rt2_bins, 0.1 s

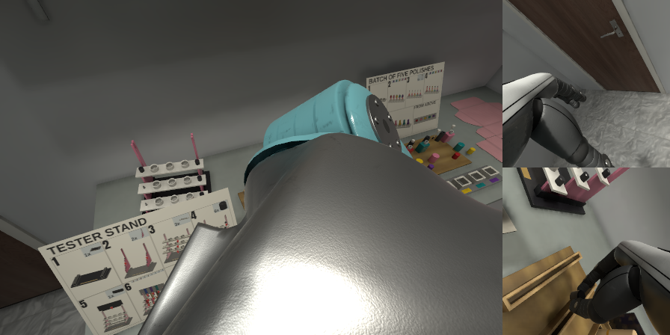R 130 -486 86, -12 -17 -98, 83 -56 0, 4, tips 15 32 124, 16 58 126, 7 44 67. L 443 235 552, 0 0 -100, -100 0 0, 96, tips 15 12 123, 21 -106 124, 4 -106 125. Base. Head -71 50. Camera 47 -73 750, 21 -61 -76, -95 -32 0

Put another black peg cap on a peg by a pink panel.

0 135 130 143 128 128 132 255 128 129 127 128 127 128 128 128 127 128 128 128 128 128 128 0 128 128 128 128 128 128 128 128 128 128 128 128 128 128
